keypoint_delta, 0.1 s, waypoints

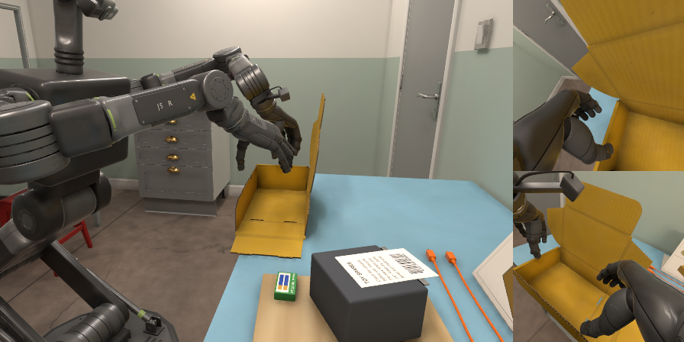R 13 214 771, 0 91 41, 99 -6 13, 78, tips 15 0 125, 21 92 126, 4 94 125, -13 94 122, -28 96 107. L 80 241 984, 0 100 -3, -78 -1 -63, 57, tips 15 -11 124, 21 -83 125, 4 -83 125, -13 -84 121, -28 -86 109. Base. Camera 356, 0 29 96, 100 0 0

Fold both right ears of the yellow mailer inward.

R505499415522493524495478530t500506500i500495500m500493500r500493500l500490502 L495503488482499508517499481t500504500i500496500m500496500r500497500l501498500 B500500501
